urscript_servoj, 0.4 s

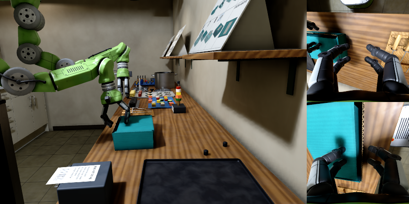R joints -30 -8 49 62 34 -115 -113, 492 16 85, 18 1 -98, -98 0 -18, 54, tips 18 -37 146, 18 33 146, -18 33 146, -18 -39 146. L joints 15 -7 60 59 79 -151 -36, 503 249 162, 1 -26 -97, 0 97 -26, 39, tips 18 28 146, 18 -27 146, -18 -27 146, -18 27 147. Torso joints 800. Base. Camera 620 -866 361, 4 98 -21, 100 -5 -3
servoj([-0.5238, -0.1340, 0.8611, 1.0757, 0.5859, -2.0136, -1.9659]) # right
rq_move(146) # right
set_thumb([0.018, -0.037, 0.146]) # right
set_index([0.018, 0.033, 0.146]) # right
set_middle([-0.018, 0.033, 0.146]) # right
set_ring([-0.018, -0.039, 0.146]) # right
servoj([0.2683, -0.1184, 1.0426, 1.0253, 1.3785, -2.6423, -0.6275]) # left
rq_move(177) # left
set_thumb([0.018, 0.028, 0.146]) # left
set_index([0.018, -0.027, 0.146]) # left
set_middle([-0.018, -0.027, 0.146]) # left
set_ring([-0.018, 0.027, 0.147]) # left
set_torso([0.800])
set_base([0.000, 0.000, 0.0000])

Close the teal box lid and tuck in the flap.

servoj([-0.5228, -0.1247, 0.8472, 1.0667, 0.5781, -1.9975, -1.9748]) # right
rq_move(127) # right
set_thumb([0.018, -0.040, 0.147]) # right
set_index([0.018, 0.040, 0.147]) # right
set_middle([-0.018, 0.040, 0.147]) # right
set_ring([-0.018, -0.042, 0.147]) # right
servoj([0.2677, -0.1151, 1.0427, 1.0202, 1.3785, -2.6436, -0.6256]) # left
rq_move(175) # left
set_index([0.018, -0.028, 0.146]) # left
set_ring([-0.018, 0.027, 0.146]) # left
set_base([0.000, 0.000, -0.0004])
